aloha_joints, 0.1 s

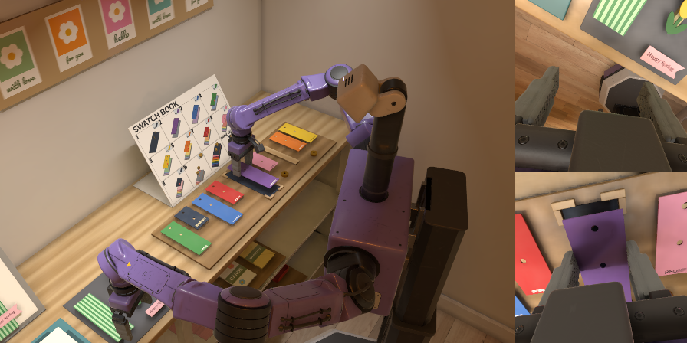R joints 129 60 40 103 -50 -86 76, 496 -344 54, 0 0 -100, -33 -94 0, 57. L joints 136 47 35 90 -33 -88 49, 544 340 123, 0 0 -100, 0 -100 0, 94. Torso joints 680. Camera 69 904 1150, 22 -73 -65, -96 -28 0
[2.367, 0.817, 0.605, 1.563, -0.585, -1.537, 0.862, 1.00, 2.246, 1.053, 0.700, 1.791, -0.872, -1.497, 1.327, 0.60, 0.680]

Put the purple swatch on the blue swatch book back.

[2.367, 0.817, 0.605, 1.563, -0.584, -1.537, 0.861, 1.00, 2.233, 1.042, 0.702, 1.790, -0.879, -1.474, 1.326, 0.50, 0.680]
